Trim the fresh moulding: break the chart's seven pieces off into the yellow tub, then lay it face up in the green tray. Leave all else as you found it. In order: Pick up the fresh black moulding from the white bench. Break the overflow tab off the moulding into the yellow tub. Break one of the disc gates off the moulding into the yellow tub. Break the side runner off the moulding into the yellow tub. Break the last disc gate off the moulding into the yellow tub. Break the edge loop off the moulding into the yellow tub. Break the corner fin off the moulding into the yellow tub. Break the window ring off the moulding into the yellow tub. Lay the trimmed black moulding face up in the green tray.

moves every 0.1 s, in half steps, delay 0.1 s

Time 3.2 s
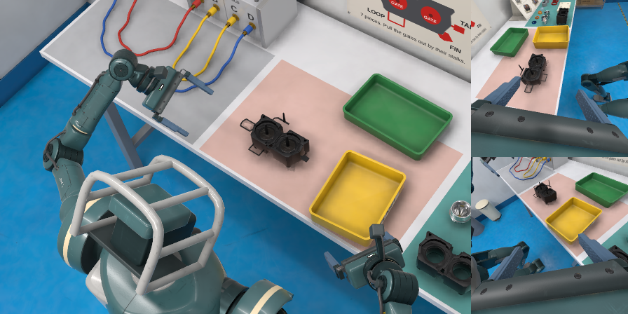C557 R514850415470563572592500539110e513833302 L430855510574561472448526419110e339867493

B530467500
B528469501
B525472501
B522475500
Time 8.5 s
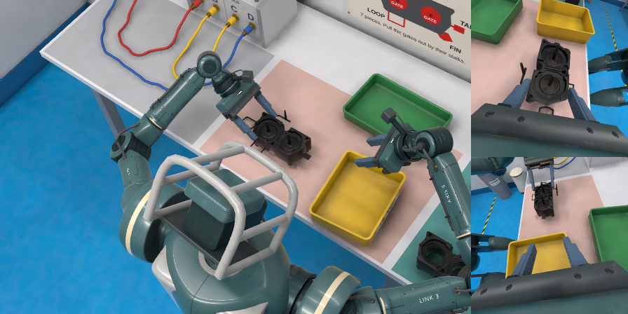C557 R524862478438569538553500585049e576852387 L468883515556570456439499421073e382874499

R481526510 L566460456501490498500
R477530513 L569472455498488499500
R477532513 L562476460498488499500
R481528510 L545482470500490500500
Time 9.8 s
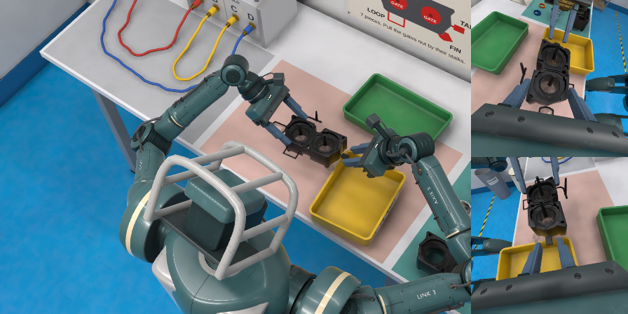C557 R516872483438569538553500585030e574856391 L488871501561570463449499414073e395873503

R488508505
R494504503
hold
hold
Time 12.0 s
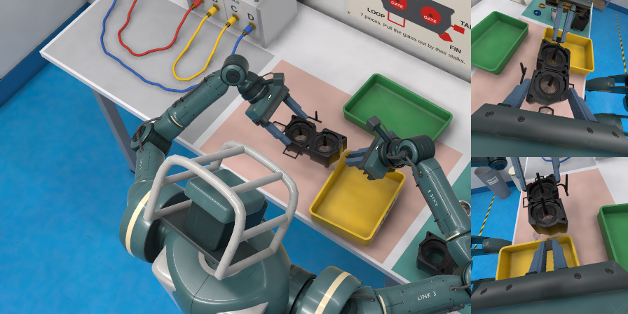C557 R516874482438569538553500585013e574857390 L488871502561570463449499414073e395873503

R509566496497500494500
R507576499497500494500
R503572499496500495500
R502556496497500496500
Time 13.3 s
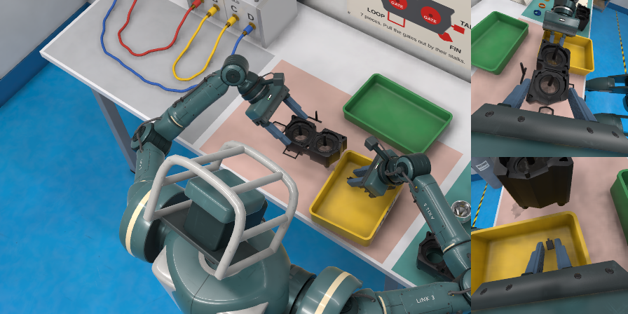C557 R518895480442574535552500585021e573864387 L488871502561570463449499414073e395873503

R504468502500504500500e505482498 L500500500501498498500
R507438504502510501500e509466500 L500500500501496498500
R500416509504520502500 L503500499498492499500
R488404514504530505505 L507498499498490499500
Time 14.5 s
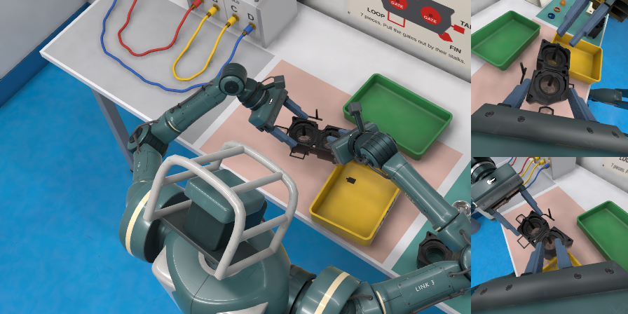C557 R510861491462567564586500551023e574847396 L489871501566570474464499407073e392873502

hold
L500498500
hold
hold
R493512510
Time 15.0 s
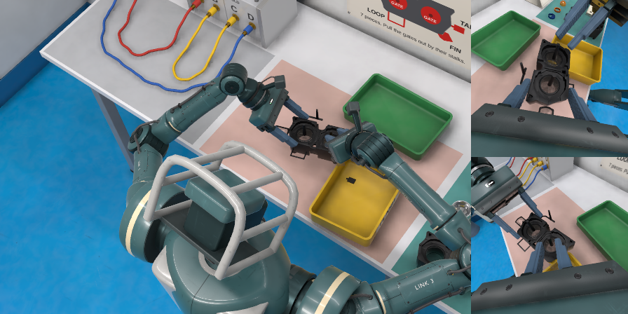C557 R509861492464567565587500548023e573848397 L490871501566570474464499407073e393873502

R484524521
R486524522500502500500
R492514514
R497506505
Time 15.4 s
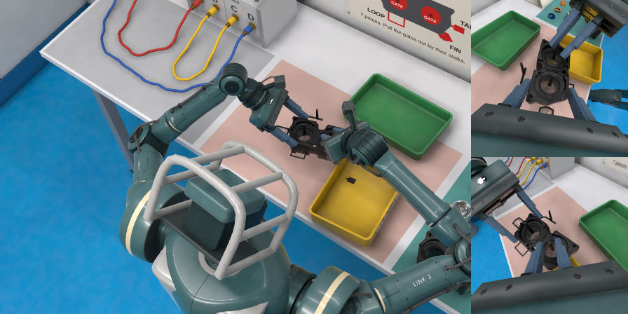C557 R507865495464567565588500548023e572849400 L490871501566570474464499407073e393873502

hold
hold
R500500500500500500477
hold
hold
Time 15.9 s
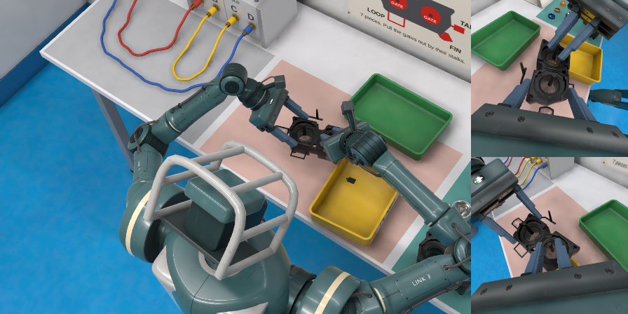C557 R506865496464567565588500548018e571850401 L490871501566570474464499407073e393873502

hold
hold
hold
R498498499
R498492499 L502498501501498498500
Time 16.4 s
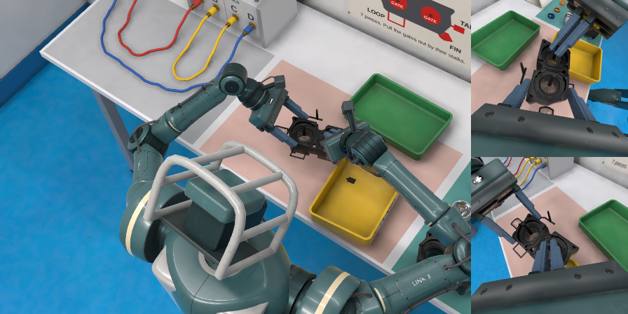C557 R507866496465567566588500547006e571850401 L490871501566570473464499407073e393873502

R499484497
R499476497 L500502500
R499470497
R501478498
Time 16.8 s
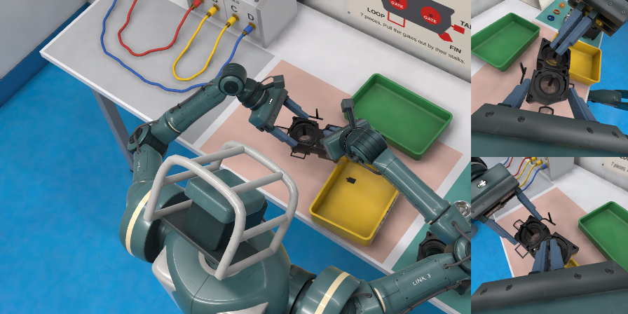C557 R506862496464567565588500548006e571848401 L490871501567570474464499407073e392874502

L500498500
hold
hold
R499484472
R499472443
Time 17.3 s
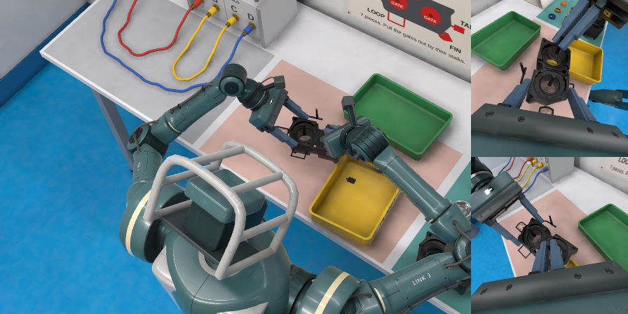C557 R507860496464567565588500548006e572847401 L490871501567570474465499406073e392873502

R507490422498498499500
R518526419495498497500e523502426
R527562433495498497500
R529588454495500497500
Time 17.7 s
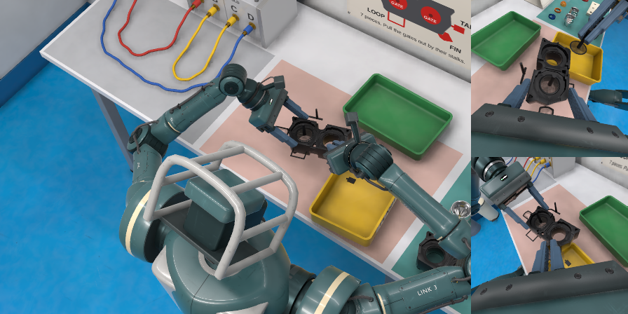C557 R508860481465568564588500548006e576846389 L490871501567570474465499406073e392873502

R527604478495500497500
R523602494
R518586505496500498500
R511564508
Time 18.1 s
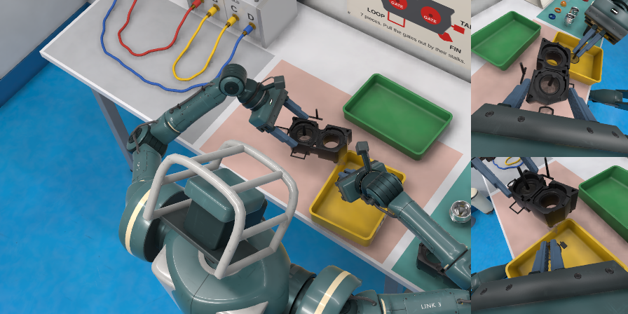C557 R514881475466570562588500548006e577855377 L490871501567570474465499406073e392873502

R505536507
hold
hold
hold
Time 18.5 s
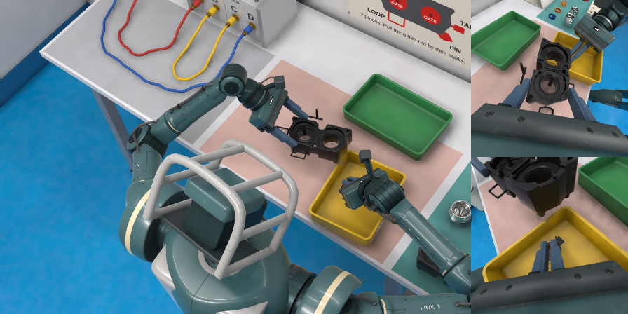C557 R516890476466571561588500548006e576859377 L490871501567570474465499406073e392873502

hold
hold
R500498500
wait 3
R500500500500500500514
R500500500500500500508
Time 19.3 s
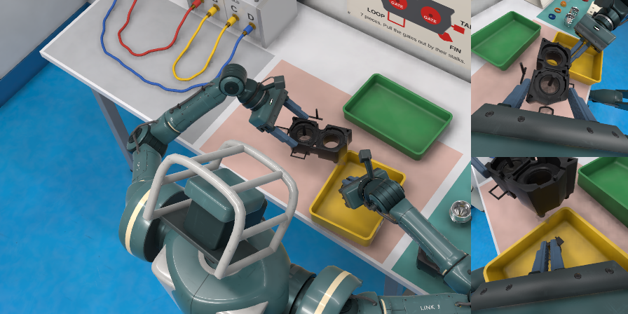C557 R516889476466571561588500548006e576858377 L490871501567570474465499406073e392873502

hold
hold
R502486496500500500506
R508462493
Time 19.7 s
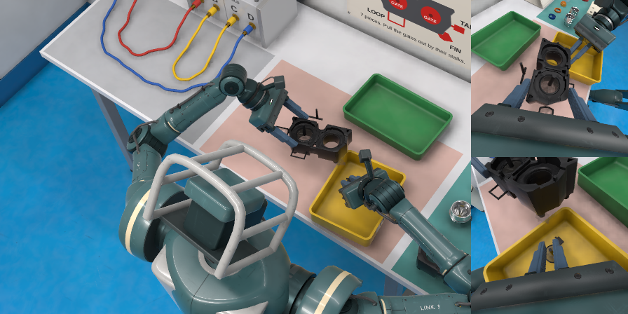C557 R516889476466571561588500548014e576858377 L490871501567570474465499406073e392873502

R510440498e509466500 L501498498500502500500
R505424512504498502500 L502498496500506500500
R497418530505498503500 L502500496500508500500
R491422547505500503500 L500500496502508501500
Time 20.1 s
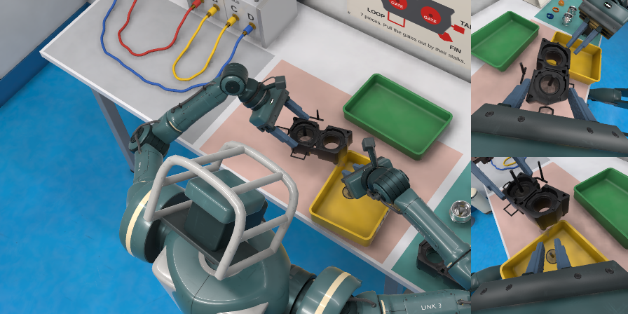C557 R517877476465570562587500549020e577853378 L490871500566570473463499407073e393874502

R483432561505500503500 L501500494502510501500
R478444572505500503500 L501498494500510500500
R472460578505500503500 L502500492499510502500
R467478580507500504500 L504500493500510500500
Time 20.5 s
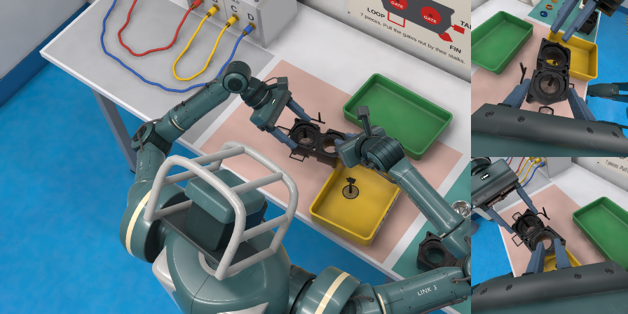C557 R513861491463567565587500549020e575848392 L490871499563571468455500410073e395873503

R467496571505500503500 L503500495500508500500
R469510554504500502500 L499500497500506500500
R478514533 L499498497
R489510512502500501500
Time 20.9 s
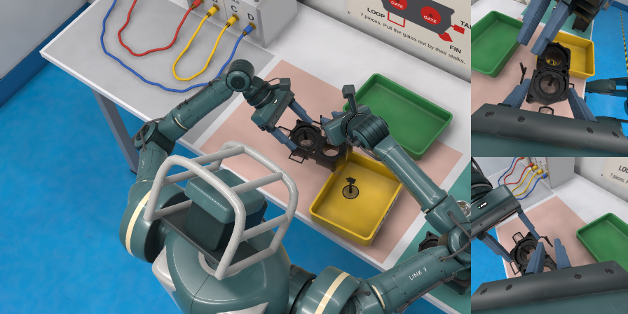C557 R506860505462564566587500549020e569848406 L491872498560572465450499413073e397873503

L500498500
hold
R500500500
R494506506
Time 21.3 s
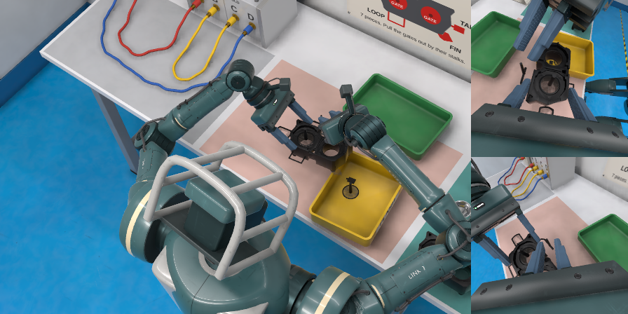C557 R506861506462564567587500549020e568849407 L491871498560572465450499413073e397873503

R484520514501500498500
R481524519
R485520515
R494510508
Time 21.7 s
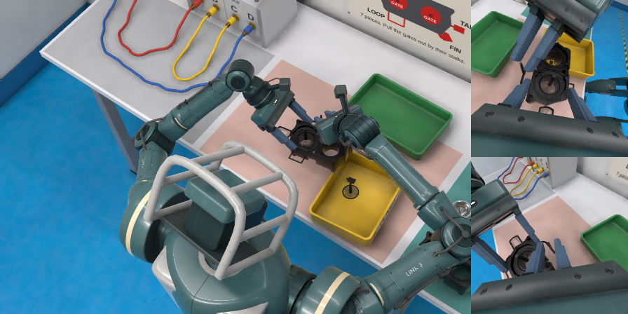C557 R502865509462564567587499549020e566850410 L491871498560572465451499413073e397873503

R498504504
hold
hold
R501500498498502499480
hold
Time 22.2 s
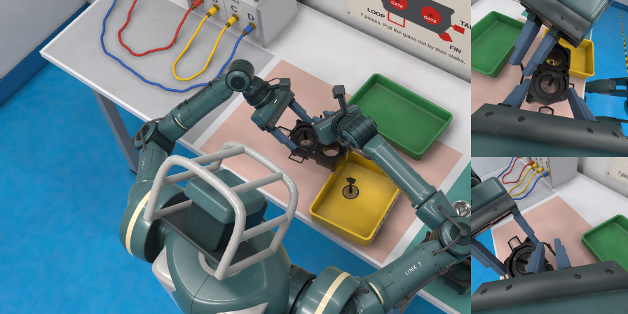C557 R502866510462564567587499549020e566851411 L491871498560572465451499413073e397873503

R498498499500500500500
hold
hold
hold
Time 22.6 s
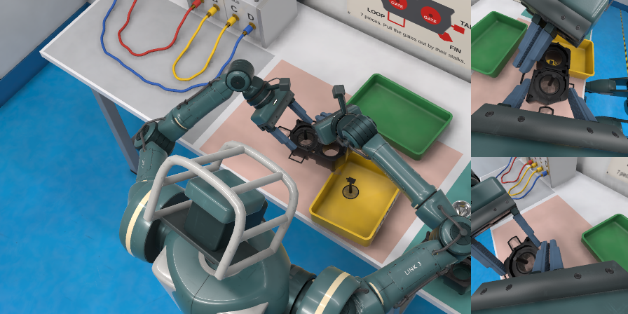C557 R502866509463564567587499549004e566850411 L491871498561572465451500413073e397873503

R504498500
R513492498
R521486495
R525480495e509486487
R522482496e508486489
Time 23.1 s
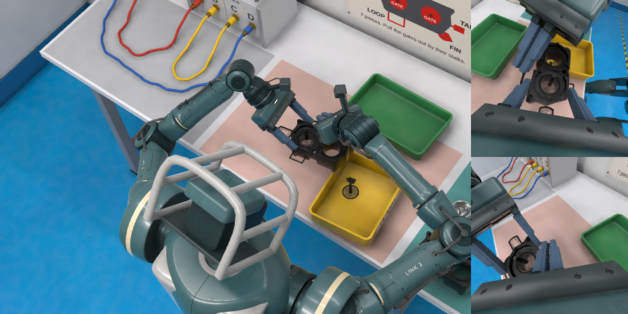C557 R503865509462564567587500550004e566850410 L491871498561571465450500414073e397873503

Re506492494
hold
hold
hold
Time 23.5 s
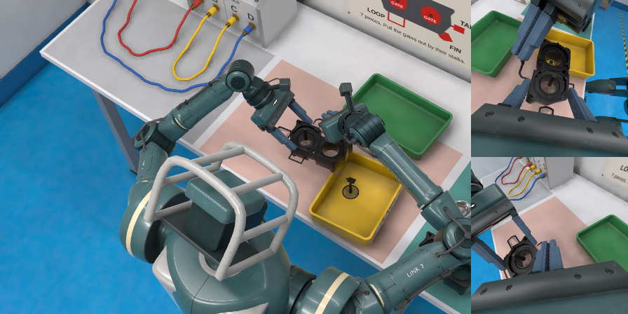C557 R506863508463564567587499549004e567848409 L491872498560572465451499413073e397873503

R516484483
R533468463
R548460448
R553466442498502499500
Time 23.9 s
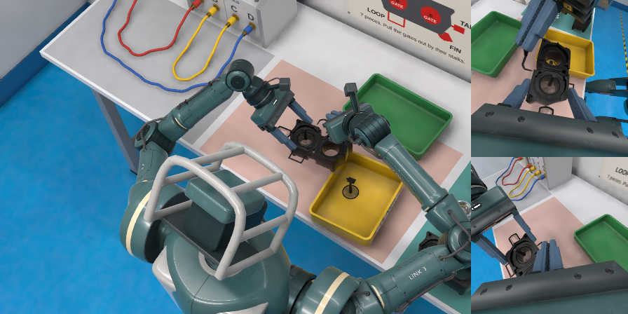C557 R510859504463564567587499549004e570847405 L491871498560572465450499413073e397873503

R558480438496504498500
R557498435496504498500
R553526438496506500500
R546550443496506500500
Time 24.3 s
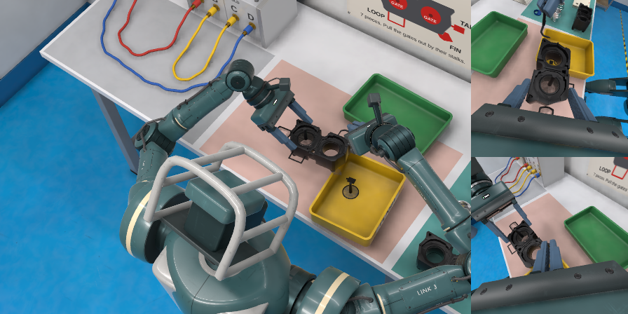C557 R522855491465565567589499547004e576846390 L491871498561572465450499413073e397873503

R531572455496506498500
R514588469496506498500
R501596485496504500500
R492594494496504498500e497528485
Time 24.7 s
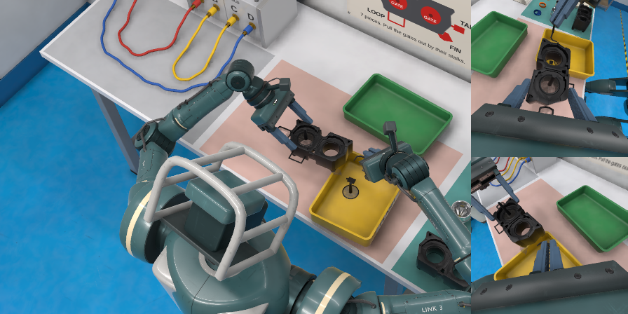C557 R529867481469567567590500543004e578851376 L491871498560572465450499413073e397873503

R488580498496504498500e497524494
R485558499e497518501
R491532500
hold
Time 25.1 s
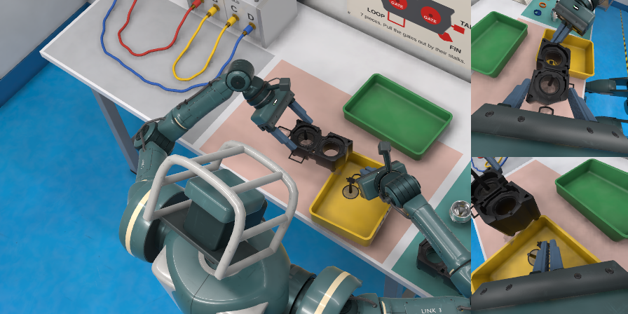C557 R527887480471569566592500540004e577857374 L491872498560572465451499413073e397873503

R500500500
hold
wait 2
R500500500500502500514
R500500500500502500508
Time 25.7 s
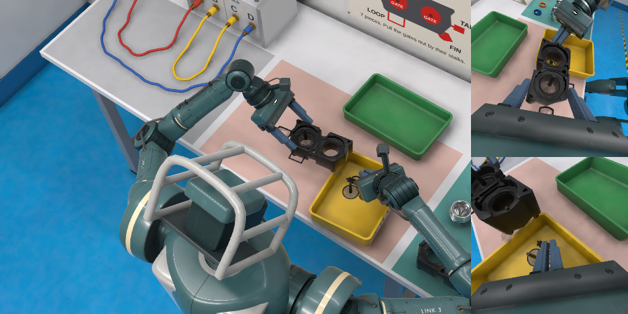C557 R526888480471569566592500540004e577857374 L491871498560572465451499413073e397873503

R500500500500500500500
hold
R503484495500500500506
R508454489
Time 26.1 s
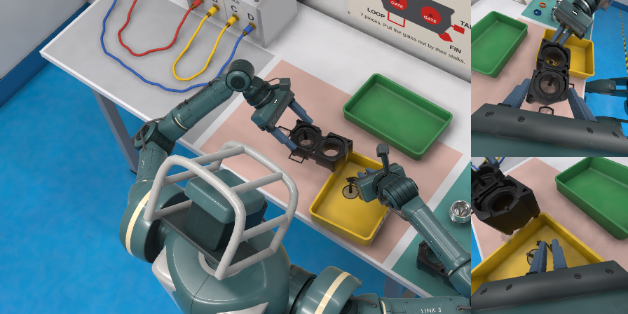C557 R526888480471569566592500540012e577857374 L491871498560572465450499413073e397873503

R505428491502496501500 L507500499500496500500
R494412503502488501500 L520500501500490500500
R477408517502484501505 L529500502500486500500
R460414533504482502500 L532500503500484500500
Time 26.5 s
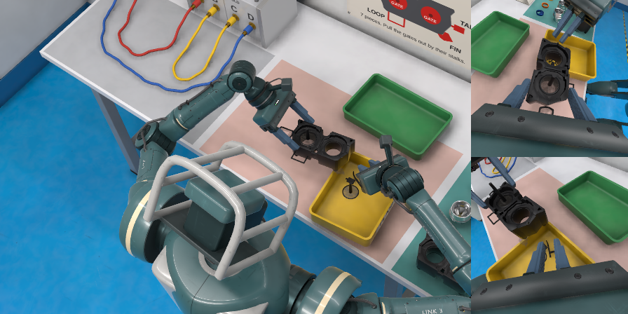C557 R527877479470569566591500542018e578852375 L492872498561572467453499412073e398873503

R445434548504482502500 L533498502500484500500
R434456560504482502500 L535498503498482499500
R435482558504484502500 L532500503498484499500
R448506547502488501500e477500560 L521500502501490498500
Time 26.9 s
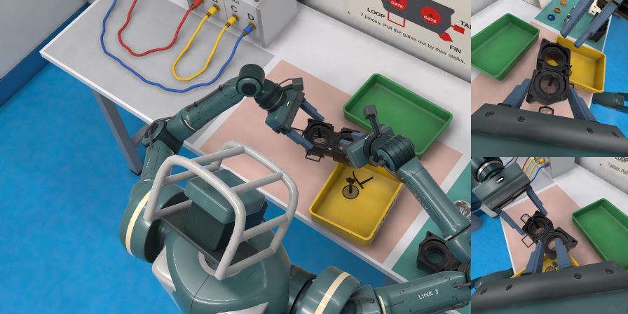C557 R515859489459567562584500555023e575848391 L500872498565572475465499406073e403873503

R469514529502494501500e488498532 L512498499
R487510511e494504511 L503498499500498500500
Re500502500
R498498499
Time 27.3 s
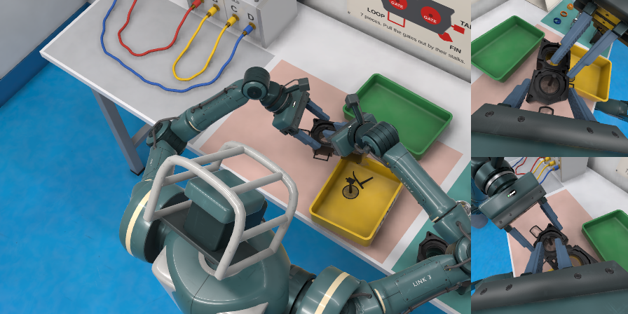C557 R507861496455566560580500560023e572848400 L503872499566572479470499405073e405872503

hold
hold
hold
L500500500
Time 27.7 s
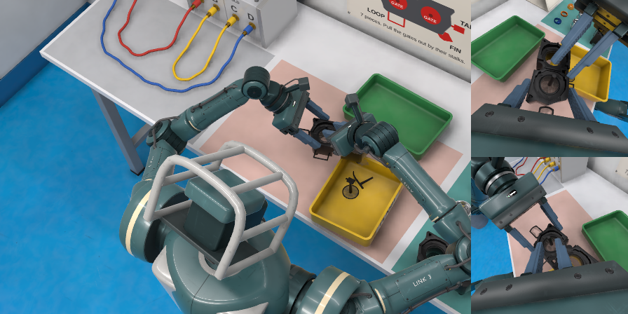C557 R507860496455566561580500560023e572848400 L503872499566572479470499405073e405872504

R503502499
hold
R500502500
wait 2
R489514512
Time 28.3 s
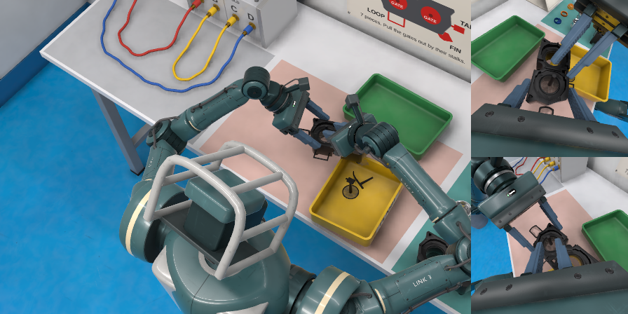C557 R507861496455566561580500560023e572848400 L503872499566572479470499405073e405872503

R478526525
R477526522
R486514513
R494506506
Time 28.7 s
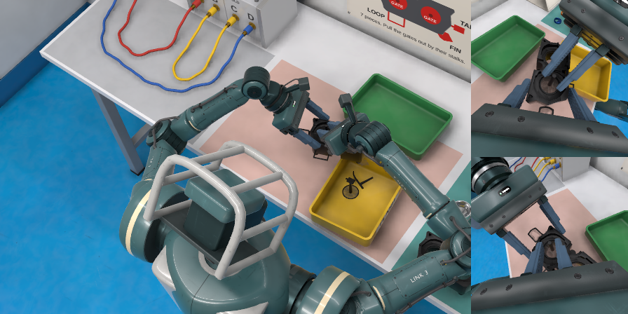C557 R503865500455566560580500560023e570850404 L503872499566572479470499405073e405872503

hold
hold
R500500500501500503477
hold
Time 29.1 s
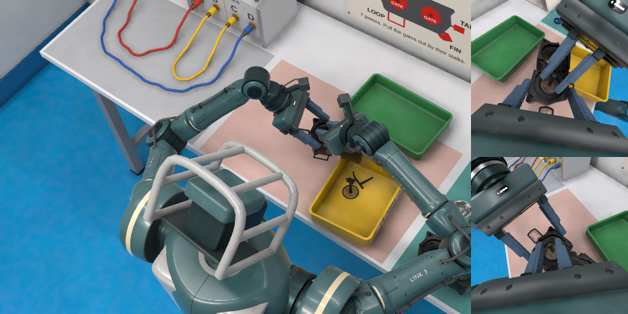C557 R503866500455566561580500560022e570850405 L503872499566572479470499405073e405872503

R500500500500500500500
hold
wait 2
R496498498
R497490496
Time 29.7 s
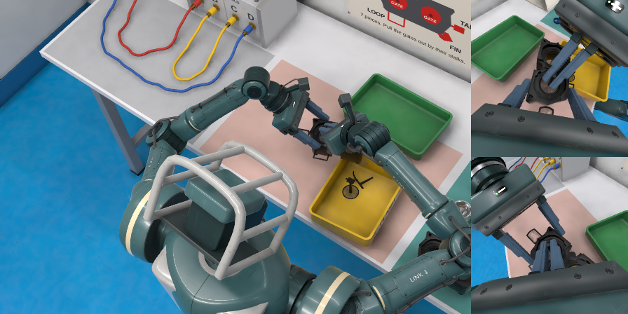C557 R503866501455565561580500559006e570850404 L503872499566572478470499405073e405872503

R497480496
R496472498
R498466499
R500482500
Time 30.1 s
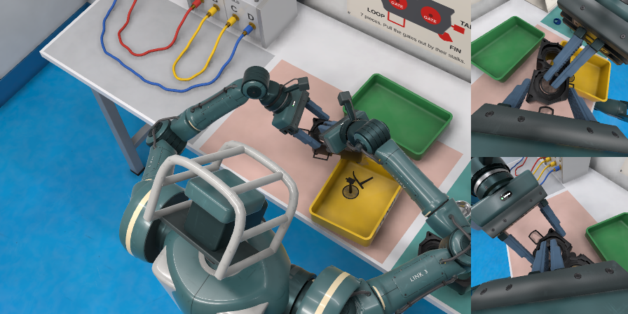C557 R503863500455565561580500560006e570849405 L503872499566572479470499405073e405872503

R500494500
hold
hold
R509488478
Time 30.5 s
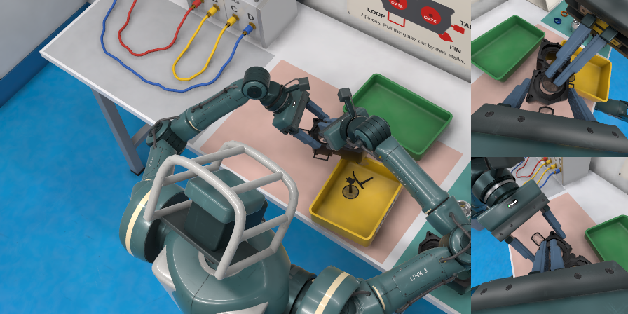C557 R503860500454565561580501560006e569848405 L503872499566572479470499405073e405872503

R516480452
R521488430498496499500
R519506417496494498500
R513532416495494497500
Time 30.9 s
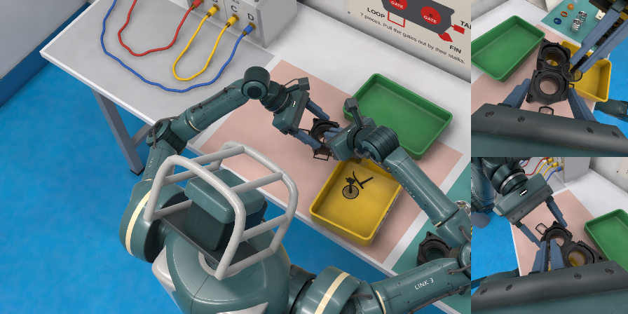C557 R506858491454565560580500560006e573847397 L503872499566572479470499405073e405872503

R508550421497494496500
R503566431497494496500
R499576443496494498500
R499582459496494498500
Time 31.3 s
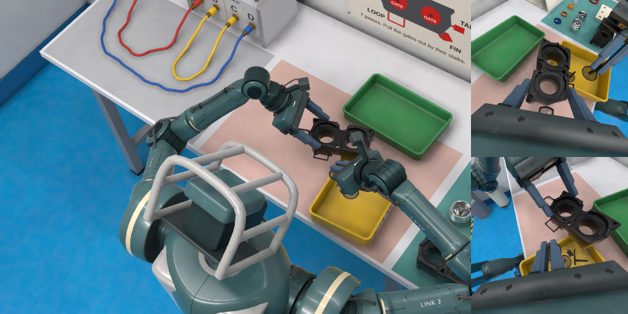C557 R508868474454568557577500563006e577851381 L503872499566572479470499405073e405872503

R500584470496494498500
R502574483496496498500
R503558495496496498500
R502534501
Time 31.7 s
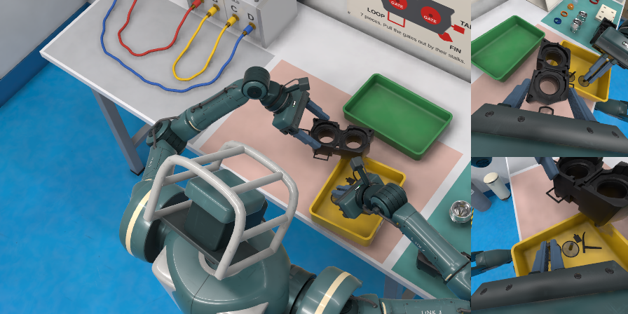C557 R508885467452570553575500567006e577858373 L503872499566572479470499405073e405872503

hold
hold
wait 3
R500498500
hold
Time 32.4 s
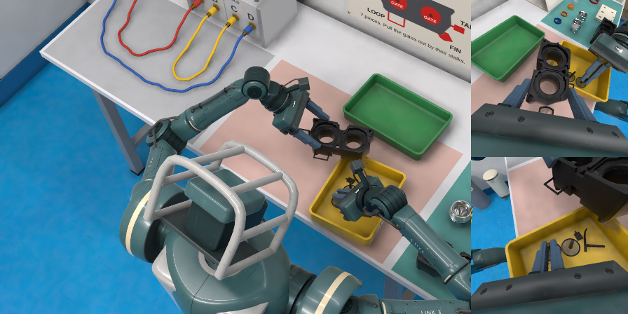C557 R508889467452570552574501567006e576859373 L503872499566572479470499405073e405872503

hold
hold
R500500500500500500514
R500500500500500500508
hold
